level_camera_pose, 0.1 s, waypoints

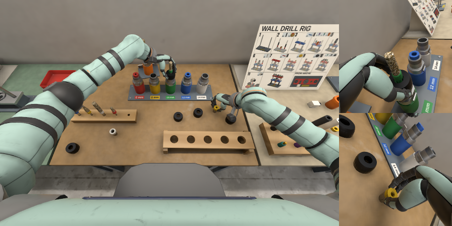R 226 558 339, 0 100 0, -50 0 87, 17, tips 13 24 104, 20 54 105, 5 55 105. L 3 468 471, 36 88 -29, -63 0 -77, 38, tips 16 -12 105, 20 -63 106, 5 -63 105. Base. Head 0 56. Camera 1395, 0 87 49, 100 0 0
R556639335500600500450500587017t500500500i500500500m500500500 L501617368536588471437500423038t500500500i500500500m500500500 B500500500 E500500

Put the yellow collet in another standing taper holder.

R556639335500600500450500587002t501515495i499493498m500491497 L501617368537588471438500422024t500499500i500499500m500499500
